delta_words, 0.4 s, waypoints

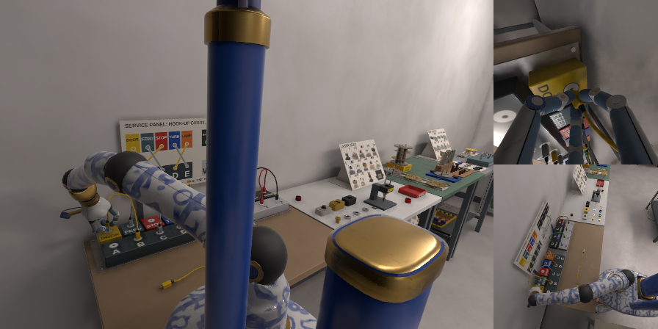R -490 537 861, 3 89 46, 7 -46 89, 11, tips 0 -10 145, 12 7 146, -13 8 145. Base. Camera 611, 2 30 95, 100 -6 0

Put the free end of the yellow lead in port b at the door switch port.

R down 7 close 11t500508496i485494492m513493493 B499500500
